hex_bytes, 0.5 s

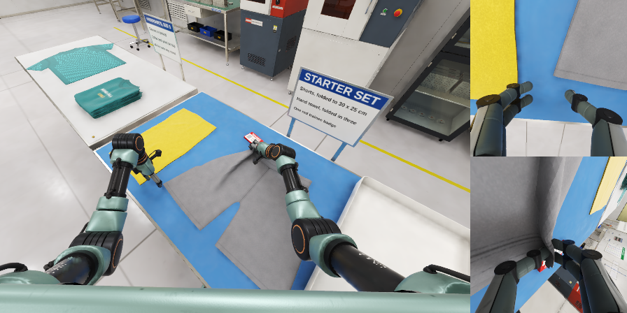R 99 675 584, -36 64 67, -60 -71 36, 0, tips 0 -7 142, 12 11 146, -12 10 146. L -348 662 393, 0 100 0, 78 0 -63, 50, tips 0 34 146, 12 -33 147, -12 -33 147. Base. Head 1 51. Camera 714, 0 78 62, 100 0 0

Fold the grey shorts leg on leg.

8338F28F9800800800FFF8008008008008008008008008007FE7FC8028008008009A580080080080080080080080080071C6EE800800800
